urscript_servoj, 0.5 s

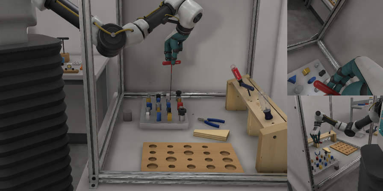R joints 36 37 80 70 -109 -64, 484 -385 1018, -5 -2 -100, 29 96 -4, 8, tips 15 35 125, 23 57 126, 6 58 125, -10 43 56, -22 42 51. Torso joints 439. Base. Camera -455 -1327 1315, 61 73 -32, 77 -64 -1
servoj([0.6249, 0.6433, 1.3939, 1.2226, -1.8958, -1.1199])
rq_move(235)
set_thumb([0.015, 0.035, 0.125])
set_index([0.023, 0.057, 0.126])
set_middle([0.006, 0.058, 0.125])
set_ring([-0.010, 0.043, 0.056])
set_little([-0.022, 0.042, 0.051])
set_torso([0.439])
set_base([0.000, 0.000, 0.0000])

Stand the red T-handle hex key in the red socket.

servoj([0.7908, 0.5710, 1.1449, 1.0364, -1.8304, -1.1311])
rq_move(255)
set_thumb([0.017, 0.048, 0.121])
set_index([0.022, 0.050, 0.124])
set_middle([0.006, 0.052, 0.123])
set_ring([-0.010, 0.044, 0.056])
set_little([-0.021, 0.042, 0.051])
set_base([0.000, 0.000, -0.0003])
